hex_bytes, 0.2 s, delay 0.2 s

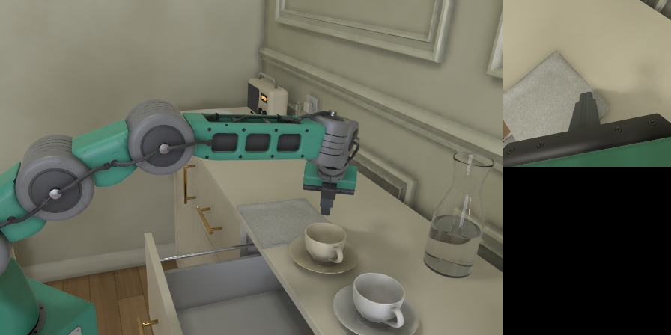R 198 504 946, 9 88 46, 98 0 -18, 0. Camera 1418, 2 39 92, 100 -4 0

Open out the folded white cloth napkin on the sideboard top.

771880830800800800C82
